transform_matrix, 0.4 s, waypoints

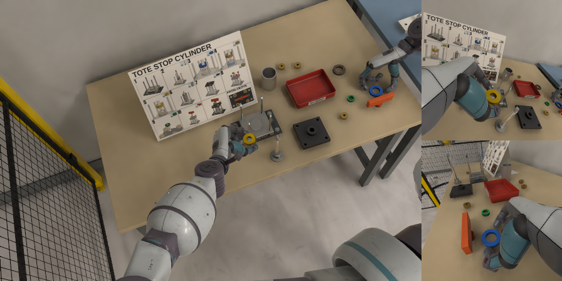R 605 -406 10, -42 39 -82, 68 73 0, 37, tips 23 19 142, 23 97 143, 9 55 93. L 623 161 205, -6 -74 -67, -100 7 2, 22, tips 21 -27 153, 23 -84 154, 9 -56 79. Base. Camera 121 445 1350, 44 -14 -89, -52 -85 -12
right matrix: -0.598 0.682 -0.420 0.605 0.558 0.731 0.393 -0.406 0.575 0.001 -0.818 0.010; gripper: 0.037; thumb: 0.023 0.019 0.142; index: 0.023 0.097 0.143; middle: 0.009 0.055 0.093
left matrix: -0.029 -0.998 -0.062 0.623 -0.669 0.065 -0.741 0.161 0.743 0.020 -0.669 0.205; gripper: 0.022; thumb: 0.021 -0.027 0.153; index: 0.023 -0.084 0.154; middle: 0.009 -0.056 0.079
base: 0.000 0.000 0.000

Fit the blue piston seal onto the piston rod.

right matrix: -0.598 0.682 -0.420 0.604 0.558 0.731 0.392 -0.405 0.575 0.000 -0.818 0.005; gripper: 0.033; thumb: 0.023 0.022 0.136; index: 0.024 0.094 0.138; middle: 0.009 0.055 0.092
left matrix: -0.028 -0.998 -0.062 0.623 -0.669 0.065 -0.741 0.162 0.743 0.020 -0.669 0.206; gripper: 0.007; thumb: 0.024 -0.051 0.148; index: 0.026 -0.062 0.148; middle: 0.009 -0.055 0.080
